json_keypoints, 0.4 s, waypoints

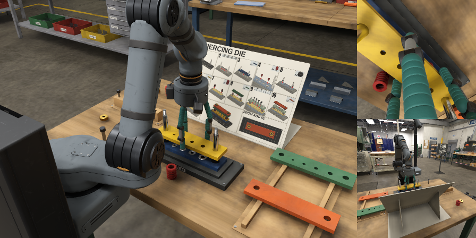R 420 -94 84, 1 1 -100, 100 -3 1, 82. Base. Camera -294 -560 686, 69 50 -53, 57 -82 -3
{"arm": {"points": [418.8, -94.8, 203.9, 369.0, -92.4, 83.5, 470.5, -96.0, 84.3]}, "base": [0.0, 0.0, 0.000]}

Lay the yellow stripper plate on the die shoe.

{"arm": {"points": [418.6, -94.5, 202.2, 374.3, -92.5, 81.9, 464.3, -95.6, 82.5]}}
